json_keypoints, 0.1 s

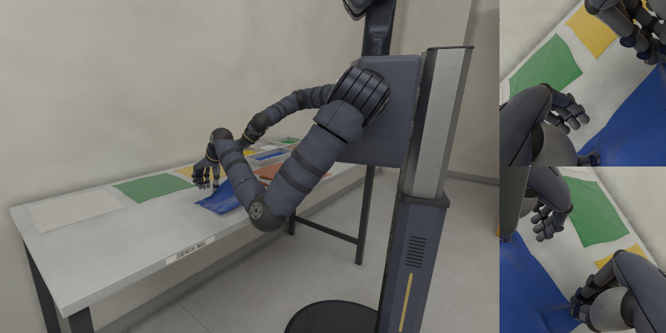R 518 -62 875, 0 0 -100, 98 22 0, 0, tips 15 39 125, 20 51 126, 4 48 125, -13 47 122, -28 49 109. L 551 61 847, 0 0 -100, -90 44 0, 37, tips 15 -21 124, 21 -73 125, 4 -74 125, -13 -74 122, -27 -76 109. Base. Camera 32 875 1211, 39 -87 -29, -91 -41 0
{"right": {"points": [517.7, -62.4, 995.1, 508.0, -64.7, 875.1, 527.5, -60.3, 875.1], "thumb": [15.3, 39.1, 125.2], "index": [20.3, 50.8, 125.7], "middle": [4.1, 47.7, 125.4], "ring": [-12.7, 46.7, 121.9], "little": [-28.1, 49.1, 109.5]}, "left": {"points": [551.1, 61.2, 967.3, 525.2, 73.7, 847.3, 576.6, 48.2, 847.3], "thumb": [15.1, -21.0, 124.1], "index": [20.7, -73.0, 125.5], "middle": [3.7, -73.6, 125.4], "ring": [-12.9, -73.6, 121.8], "little": [-27.2, -75.5, 109.5]}, "base": [0.0, 0.0, 0.000]}

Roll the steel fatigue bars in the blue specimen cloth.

{"right": {"points": [517.7, -62.5, 995.4, 507.7, -64.9, 875.4, 527.8, -60.3, 875.4], "thumb": [16.9, 60.4, 116.6], "index": [19.6, 39.7, 121.4], "middle": [4.6, 42.5, 122.9], "ring": [-12.7, 46.7, 122.0], "little": [-27.6, 49.9, 109.5]}, "left": {"points": [550.9, 60.0, 955.1, 524.9, 72.4, 835.1, 576.6, 46.6, 835.1], "thumb": [15.2, -20.4, 124.1], "index": [20.7, -72.8, 125.6], "middle": [3.7, -73.1, 124.9], "ring": [-12.9, -73.5, 121.8], "little": [-27.1, -75.4, 109.5]}}
